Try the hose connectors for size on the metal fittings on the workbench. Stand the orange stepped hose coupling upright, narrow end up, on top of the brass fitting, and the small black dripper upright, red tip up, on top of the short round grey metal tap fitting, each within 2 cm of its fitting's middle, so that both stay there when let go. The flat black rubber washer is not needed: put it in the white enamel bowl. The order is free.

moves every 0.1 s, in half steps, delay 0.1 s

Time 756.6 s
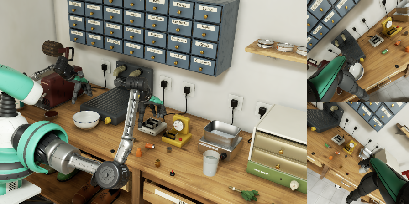C526 R501674570500600500555500583096t515488623i521606624m504606625r487607622l472604602e471694506 L420689650500600500445500417096t515512623i521394624m504394625r487393622l472396602e342681668

hold
Lm500502500
Li498500500m500519499r500511501l500502501
Li496500500m500544485r500542494l502524507
Li495500500m502555462r502563467l506554496
Lm502541456r503551448l507561468
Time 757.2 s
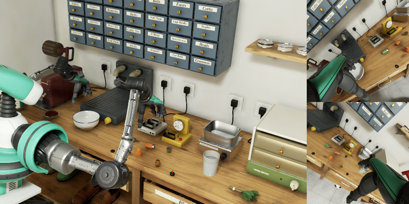C526 R501674570500600500555500583096t515488623i521606624m504606625r487607622l472604602e471694506 L420689650500600500445500417086t515512623i518395624m504428617r487423620l473411608e342681668

Li498500500m502518469l505539455
Ll501511465
Lm500501494l500499484
Li500501500m500500495r500499495l500499494
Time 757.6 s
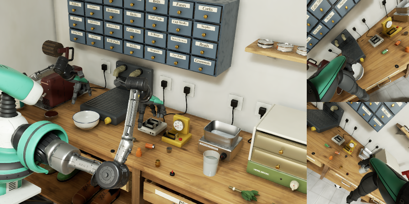C526 R501674570500600500555500583096t515488623i521606624m504606625r487607622l472604602e471694506 L420689650500600500445500417072t515512623i516395624m506457578r490461571l478462564e342681668

L505504497500504500500t500497501i500503501l501500497
L512510493500510500500t500489503i500510503m500500497r500500496l501500497e498496499
L521516491500514500500t499500500i500502501m501500500r500500499l500500499e496490501
L528520489500518500500t500499500i500501500m500500501e496488501
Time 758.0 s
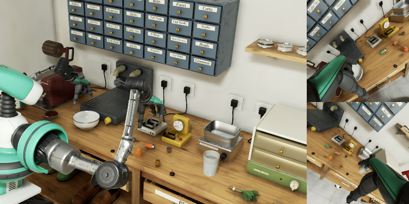C526 R501674570500600500555500583096t515488623i521606624m504606625r487607622l472604602e471694506 L422690649500600500441500419063t515507625i516401626m506457573r490460566l479461559e342681668

L534526489500522500500t500501500m500500501e498490499
L537526487501524498500t501488502i500510502m500500499r500500499l500500499e499488498
L537530485501526498500t500497500i499503500m500500499r499500500l501500500
L540534484498530499500t500496500i500504500m500499500e509514498
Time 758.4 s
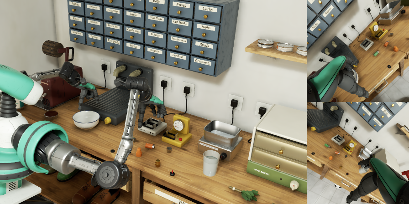C526 R501674570500600500555500583096t515488623i521606624m504606625r487607622l472604602e471694506 L430696646499600500428500430057t515502625i515405626m506457574r490460566l478461559e342678668

L540540482498532499500i500500499m500500501l500500501
L540542482501532498500t500497499i500503499
L538546481501534498500t500494499i500507496r501500500
L538548483499536498500t500491493i500504498
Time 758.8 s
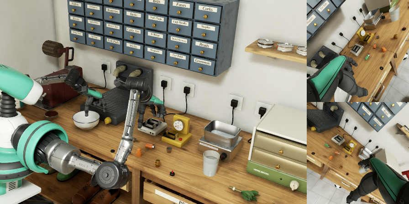C526 R501674570500600500555500583096t515488623i521606624m504606625r487607622l472604602e471694506 L439705642499600500414499450053t515500625i515408625m506456575r489460566l478461560e344682667

R498498499 L535550485498536499500t500489487i500506493
L533552486500536500500t500496493i500505492
L532552490501536498500t500496490i501510485
L529552491501534498500t501494492i500504492
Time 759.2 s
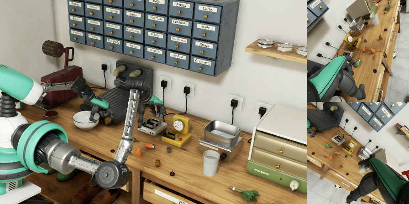C526 R501674570500600500555500583096t515488623i521606624m504606625r487607622l472604602e471694506 L446716639499600500403499475038t516490615i515417617m506456575r490460566l478461560e347690667

L527552491501534498500i500503493
L523550492499534498500t500495497i500504498e505526495
L518548495498532499500t500496499
L515546498500532500500t500495500i500504500
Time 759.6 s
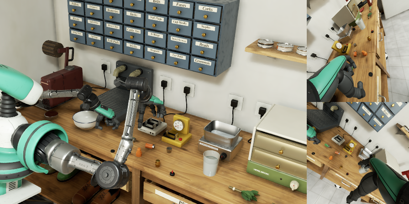C526 R501674570500600500555500583096t515488623i521606624m504606625r487607622l472604602e471694506 L452727637499600500400499501028t516483607i516424608m506456575r490460566l478461560e349697665

L513546497501530498500i501505500
L511546497501526498500t500497500
L509542498500518500500
L509538498t500501499i500502499
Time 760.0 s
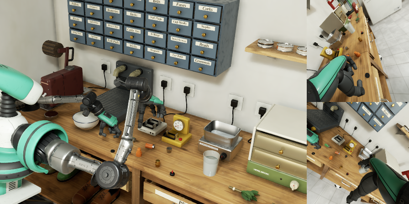C526 R501674570500600500555500583096t515488623i521606624m504606625r487607622l472604602e471694506 L455738637500600501402500522020t516478607i517429608m506456575r490460566l478461560e351702664

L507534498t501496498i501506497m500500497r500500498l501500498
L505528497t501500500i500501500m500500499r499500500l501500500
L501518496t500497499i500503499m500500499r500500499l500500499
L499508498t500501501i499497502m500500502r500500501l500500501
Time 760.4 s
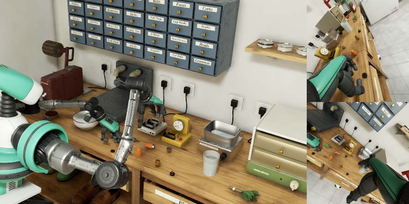C526 R501674570500600500555500583096t515488623i521606624m504606625r487607622l472604602e471694506 L456745636499600500403499523017t517476606i517432607m506457573r490460565l479461559e352706662

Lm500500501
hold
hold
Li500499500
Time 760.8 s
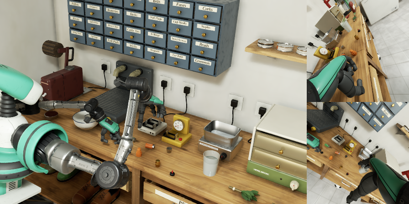C526 R501674570500600500555500583096t515488623i521606624m504606625r487607622l472604602e471694506 L456745636500600500403499523018t517477607i517430608m506457574r490460566l479461560e352707662

L502500501
L509500505
L521500508
L530504510
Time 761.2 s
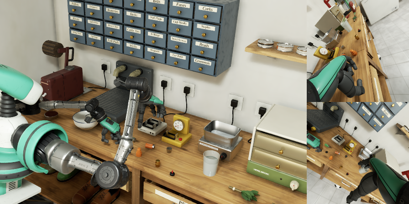C526 R501674570500600500555500583096t515488623i521606624m504606625r487607622l472604602e471694506 L458745637499600500403499523019t517477607i517429608m506457574r490460566l479461560e352707662

L539508511
L540510511
L539512511e532488480
L534518511e528482483
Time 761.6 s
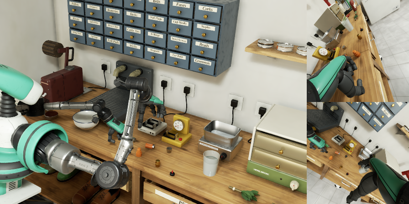C526 R501674570500600500555500583096t515488623i521606624m504606625r487607622l472604602e471694506 L466747639499600500403499523019t517477607i517429608m506457574r490460566l479461560e359706657

L528522512e523484484
L520522510
L513524506e511498489
L508516502
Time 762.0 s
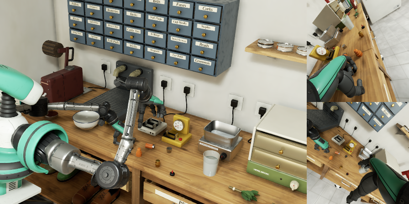C526 R501674570500600500555500583096t515488623i521606624m504606625r487607622l472604602e471694506 L471752641499600500403499523019t517477607i517429608m506457574r490460566l479461560e365704653

hold
hold
L498500499
hold
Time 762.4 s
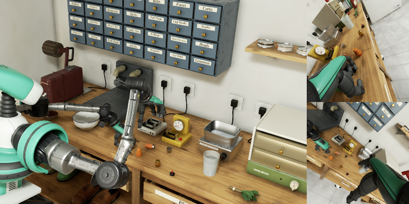C526 R501674570500600500555500583096t515488623i521606624m504606625r487607622l472604602e471694506 L472754642500600500403499523019t517477607i517429608m506457574r490460566l479461560e365703652

hold
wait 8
L512494503500506500500
L521490506500512500500
L528494510500516500500e538486461
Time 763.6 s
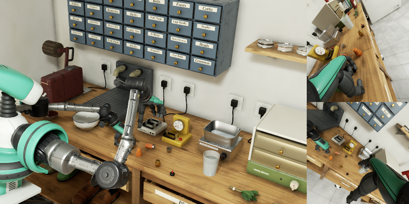C526 R501674570500600500555500583096t515488623i521606624m504606625r487607622l472604602e471694506 L473753642500600500403499525019t517477607i517429608m506457574r490460566l479461560e366703651

L530500512500518500500
L524508511500518500500e549480435
L516508509501514498500
L510498509
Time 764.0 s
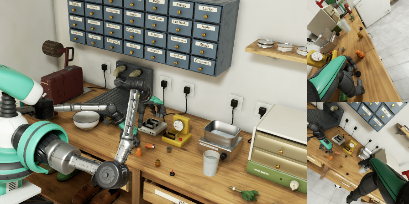C526 R501674570500600500555500583096t515488623i521606624m504606625r487607622l472604602e471694506 L479754644499600500407499537019t517477607i517429608m506457574r490460566l479461560e376700640

L503500505
hold
hold
hold
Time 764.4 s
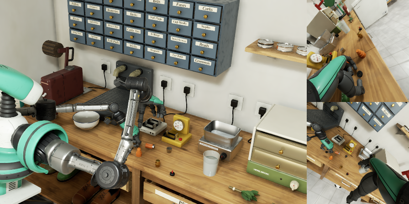C526 R501674570500600500555500583096t515488623i521606624m504606625r487607622l472604602e471694506 L480754645500600500408500540019t517477607i517429608m506457574r490460566l479461560e379699634

hold
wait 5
L500500500500496500500
L501502498500490500500
L499504498500484500500
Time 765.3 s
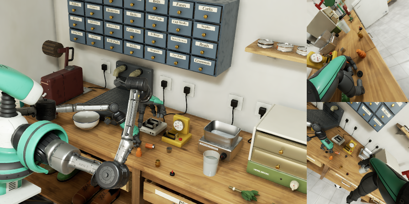C526 R501674570500600500555500583096t515488623i521606624m504606625r487607622l472604602e471694506 L480754645500600500408500539019t517477607i517429608m506457574r490460566l479461560e379699635

L498504499500480500500e480496536
L500504500500480500500
L500504500500482500500
L501502498500486500500
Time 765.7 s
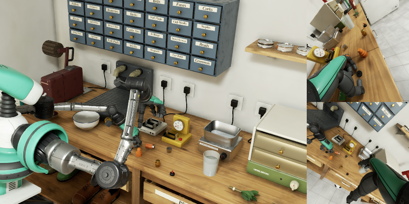C526 R501674570500600500555500583096t515488623i521606624m504606625r487607622l472604602e471694506 L480755645500600501403500526019t517477607i517429608m506457574r490460566l479461560e375699641

L500500500
hold
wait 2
L500500500
L500502500
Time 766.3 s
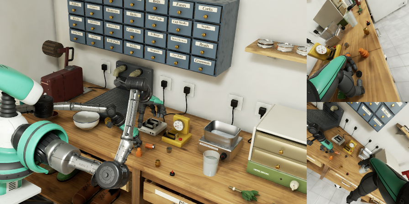C526 R501674570500600500555500583096t515488623i521606624m504606625r487607622l472604602e471694506 L480755645500600501402500520019t517477607i517429608m506457574r490460566l479461560e374698643

hold
L500502500
L500502500
L498502499
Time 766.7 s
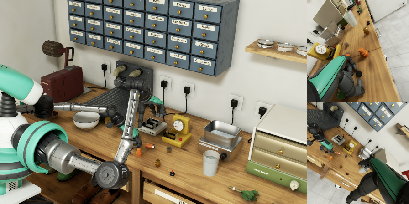C526 R501674570500600500555500583096t515488623i521606624m504606625r487607622l472604602e471694506 L480756645500600500402500520019t517477607i517429608m506457574r490460566l479461560e374699642

L498502499
hold
L500502500
hold
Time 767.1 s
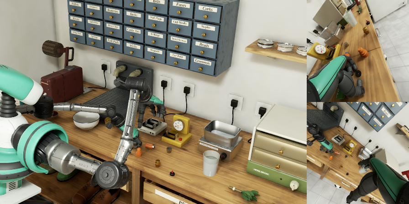C526 R501674570500600500555500583096t515488623i521606624m504606625r487607622l472604602e471694506 L480756645500600500402500520019t517477607i517429608m506457574r490460566l479461560e374699642

hold
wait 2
L502500501
hold
L502502499
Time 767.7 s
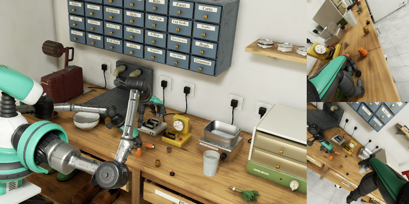C526 R501674570500600500555500583096t515488623i521606624m504606625r487607622l472604602e471694506 L481757645500600500402500520019t517477607i517429608m506457574r490460566l479461560e375699642

L500502500
L500502500
L500504500
hold
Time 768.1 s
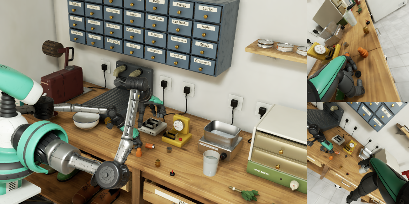C526 R501674570500600500555500583096t515488623i521606624m504606625r487607622l472604602e471694506 L481757645500600500402500520019t517477607i517430607m506457574r490460566l479461560e375699641

hold
L498502499500500500500
hold
hold
hold
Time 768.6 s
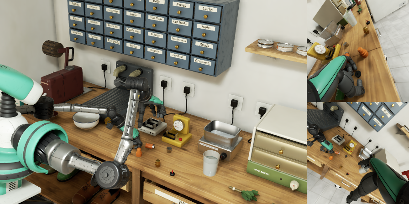C526 R501674570500600500555500583096t515488623i521606624m504606625r487607622l472604602e471694506 L481757645500600500402500520019t517477607i517430607m506457574r490460566l479461560e375700642

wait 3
Lt500495500i500504501
hold
Li500505501
L499502502i501505500
Li501505500
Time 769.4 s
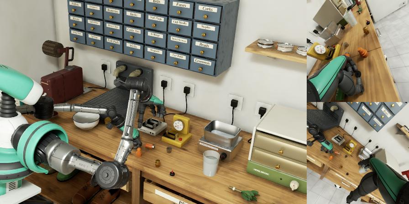C526 R501674570500600500555500583096t515488623i521606624m504606625r487607622l472604602e471694506 L481757645500600500402500520012t517472607i517434608m506457574r490460566l479461560e375700642

Lt501498500i501505500
Lt500497500i500505500
Lt500497500i500502500
Lt500500499
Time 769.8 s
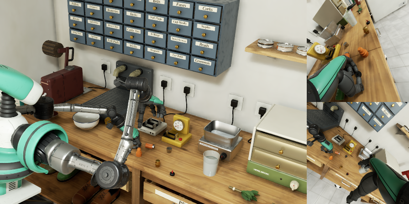C526 R501674570500600500555500583096t515488623i521606624m504606625r487607622l472604602e471694506 L481757645500600500402500520008t517470607i518439608m506457574r490460566l479461560e375700641

Lt501498498i501503498m500500497r500500497l500500498
L498500499l501500497
L499496498t500496499i500504499m500500497r500500497
L498492499m500500497r500500497l501499497
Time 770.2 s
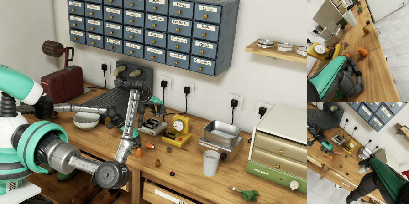C526 R501674570500600500555500583096t515488623i521606624m504606625r487607622l472604602e471694506 L481757645500600500402500520007t518470606i518438607m506457571r490460564l479461557e375700642

L500486500m500500497r500500497
L500482500i501505498m500500497r500500497l500500498
L500482500m500500497r500500497l500500498
L499482502
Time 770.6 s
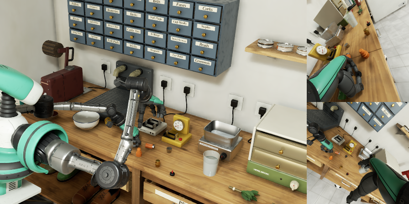C526 R501674570500600500555500583096t515488623i521606624m504606625r487607622l472604602e471694506 L481754645500600501402500520007t518469607i518438608m506456568r491460560l479460555e374698642

L500480500m500499498r499499498
L500480500m500499498l500499499
L500482500
L501484498
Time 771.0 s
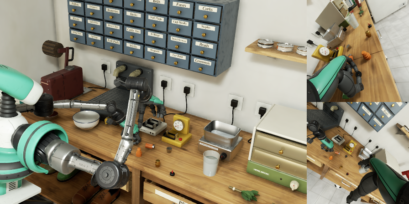C526 R501674570500600500555500583096t515488623i521606624m504606625r487607622l472604602e471694506 L481750645500600500402500520008t518469607i518438608m506456565r490459558l479460553e374696643

L501488498t500498498r500498499l500499499
hold
hold
L498498499
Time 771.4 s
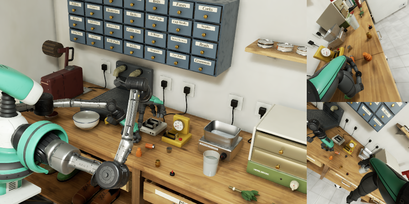C526 R501674570500600500555500583096t515488623i521606624m504606625r487607622l472604602e471694506 L481748645500600500402500520008t518469607i518438608m506455565r490458557l478459552e374695643

hold
hold
L495492505
L487482509500498500500
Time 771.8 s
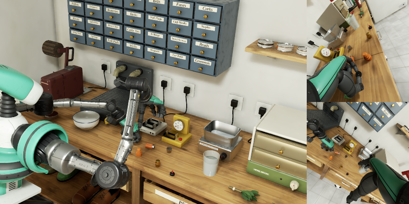C526 R501674570500600500555500583096t515488623i521606624m504606625r487607622l472604602e471694506 L481748645500600500402500520008t518469607i518438608m506455565r490458557l478458552e374695643

L480476513
L475472516500498500500
L472468519
L469466521500496500500e468476535
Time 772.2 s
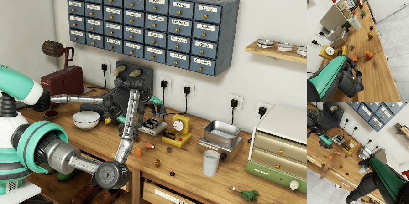C526 R501674570500600500555500583096t515488623i521606624m504606625r487607622l472604602e471694506 L476743648500600501402500518008t518469607i518438608m506455565r490458557l478458552e370693649

L466470524
L463474527498496499500
L459480530498496501500
L454482533499496502500e456484533
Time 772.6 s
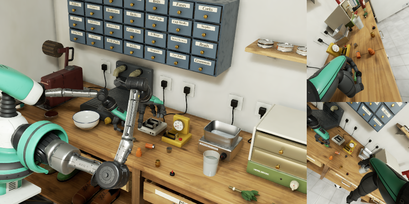C526 R501674570500600500555500583096t515488623i521606624m504606625r487607622l472604602e471694506 L469737653501600500401501515008t518469607i518438608m506455565r490458557l478458552e362689657

L449484536500496500500
L443484540500496500500
L442482544499496502500
L442484544499496502500e445488526
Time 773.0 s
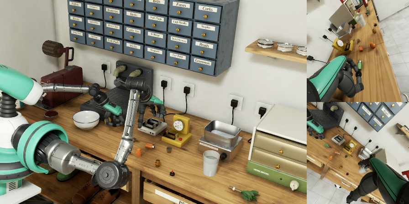C526 R501674570500600500555500583096t515488623i521606624m504606625r487607622l472604602e471694506 L457733662501600501401501512008t518469607i518438608m506455565r490458557l478458552e351686665

L443490542499496502500
L444494545499494502500
L446494545t499498499i501505497
L446494547498496499500
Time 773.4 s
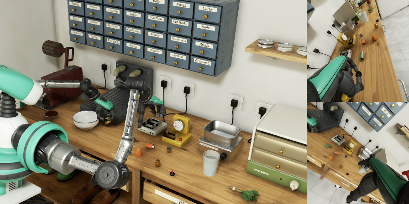C526 R501674570500600500555500583096t515488623i521606624m504606625r487607622l472604602e471694506 L445731672500600501400500508008t518469607i518438608m506455565r490458557l478458552e338685670

L443496549498494499500e446498514
L441500550
L440502552500496500500
L442506553499496502500
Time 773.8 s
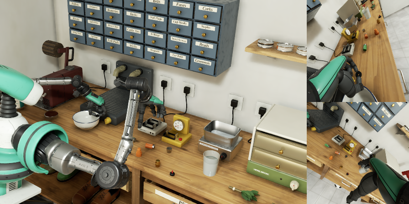C526 R501674570500600500555500583096t515488623i521606624m504606625r487607622l472604602e471694506 L432731682501600500400501505008t517470607i518439608m506455565r490458557l478458552e326685673

L446508547499496502500
L451510543500496500500e460502502
L457508536500496500500
L463508529500496500500
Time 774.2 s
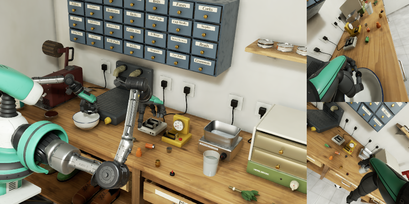C526 R501673570500600500555500583096t515488623i521606624m504606625r487607622l472604602e471694506 L421732693500600500400500502008t517470607i518439608m506455565r490458557l478458552e316687675

L472516519501496502500
L480524513501496502500
L485534508500496500500
L488540507
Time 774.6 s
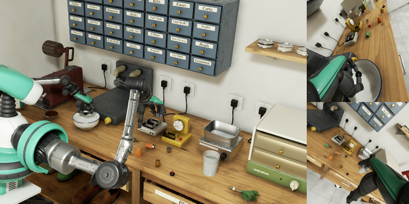C526 R501674570500600500555500583096t515488623i521606624m504606625r487607622l472604602e471694506 L415737697500600501400500499008t517470607i518439608m506455565r490458557l478458552e311688674

L490538508500498500500
L492532506
L497516503
hold
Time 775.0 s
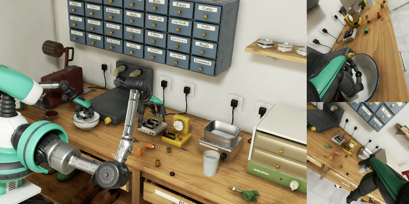C526 R501674570500600500555500583096t515488623i521606624m504606625r487607622l472604602e471694506 L413744698500600500400500498008t517470607i518439608m506455565r490458557l478458552e309692674

L500500500
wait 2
L500504500
L501508498
L501510498
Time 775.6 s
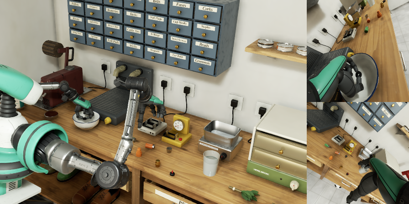C526 R501674570500600500555500583096t515488623i521606624m504606625r487607622l472604602e471694506 L413745698500600500400500498008t517470607i518439608m506455565r490458557l478458552e309692674

L501510498
L501510498
L501510498
L500510500
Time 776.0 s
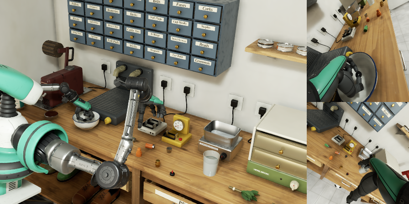C526 R501674570500600500555500583096t515488623i521606624m504606625r487607622l472604602e471694506 L414747698500600500400500498008t517470607i518439608m506455565r490458557l478458552e309693674

L500512500e500498500
L500512500
L500510500
L498510499
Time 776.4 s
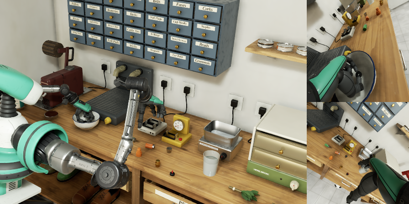C526 R501674570500600500555500583096t515488623i521606624m504606625r487607622l472604602e471694506 L414750698500600500400500498008t517470607i518439608m506455565r490458557l478458552e310694674

L498510499
L500510500
L499510502
hold
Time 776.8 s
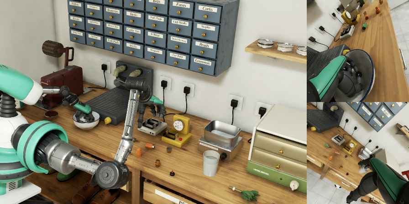C526 R501674570500600500555500583096t515488623i521606624m504606625r487607622l472604602e471694506 L414752698500600500400500498008t517470607i518439608m506455565r490458557l478458552e310695674

hold
hold
hold
Li501504498
Lt499499499i500501499
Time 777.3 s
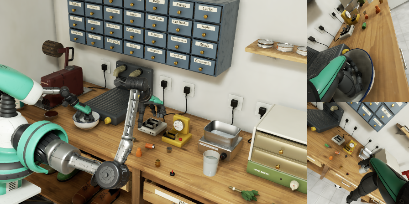C526 R501674570500600500555500583096t515488623i521606624m504606625r487607622l472604602e471694506 L414753698500600500400500498008t517470607i518439608m506455565r490458557l478458552e310695674

Lt500501500i500499500
Lt500502500i500499500
Lt500503500i500498500
Lt500507500i499492500m500501504r500501504l500500502
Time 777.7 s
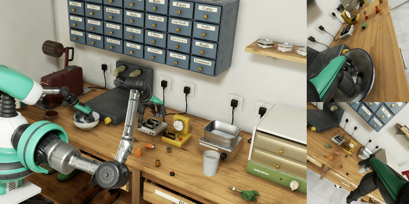C526 R501674570500600500555500583096t515488623i521606624m504606625r487607622l472604602e471694506 L414753698500600500400500498009t517471607i518438608m506455565r490458557l478458552e310695674

Li499492500m500500506l501502505
Li499494500m500500506l500501504
Lm500500505r500500502
Lm500501504r500500502l500500502
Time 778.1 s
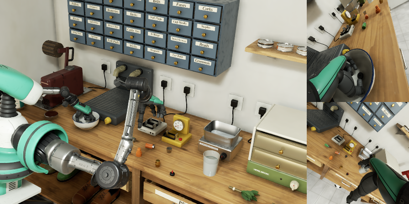C526 R501674570500600500555500583096t515488623i521606624m504606625r487607622l472604602e471694506 L414753698500600500400500498019t517477607i517430608m506456571r490459561l478460556e310695674

hold
Lr500500502
L498498499t499501499r500500502l500500501
L498486499500498500500r500500502
L499470502l500500501
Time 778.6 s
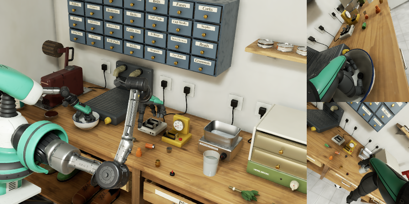C526 R501674570500600500555500583096t515488623i521606624m504606625r487607622l472604602e471694506 L414753698500600500400500498019t517477607i517429608m506457574r490459564l478460558e310695674

L500458500500498500500r500501502l501501501
L501450498500496500500l501501501
L501446498t501500501r500501501
L499444498500498500500e496472499
